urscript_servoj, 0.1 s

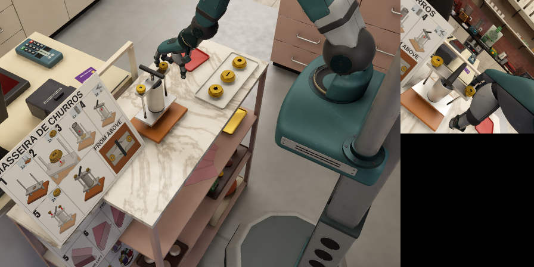R joints 0 38 124 -19 0, 558 13 213, 0 1 -100, 100 -1 0, 56, tips 15 0 124, 14 98 124, 7 43 74. Torso joints 938. Base. Camera -28 812 1135, 32 -53 -78, -86 -51 0
servoj([0.0041, 0.6588, 2.1676, -0.3351, 0.0080])
rq_move(108)
set_thumb([0.015, 0.000, 0.124])
set_index([0.014, 0.098, 0.124])
set_middle([0.007, 0.043, 0.074])
set_torso([0.938])
set_base([0.000, 0.000, 0.0000])

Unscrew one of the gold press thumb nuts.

servoj([-0.0108, 0.6478, 2.1965, -0.3521, 0.0095])
rq_move(115)
set_index([0.015, 0.092, 0.125])
set_middle([0.007, 0.043, 0.073])
set_base([0.000, 0.000, 0.0003])
